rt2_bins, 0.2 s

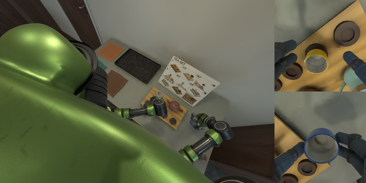R 423 -263 114, 1 -1 -100, -60 -80 0, 43, tips 0 -29 145, 12 31 147, -12 31 146. L 331 65 105, 0 0 -100, 68 73 0, 72, tips 0 45 145, 12 -44 146, -12 -44 146. Base. Head 37 65. Camera 80 36 892, 33 25 -91, 61 -80 0

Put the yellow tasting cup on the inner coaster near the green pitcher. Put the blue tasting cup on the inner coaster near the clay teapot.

0 115 146 127 128 128 135 198 128 128 128 128 128 128 128 128 128 117 141 128 128 128 126 104 128 128 128 128 127 128 128 127 128 128 128 128 128 128
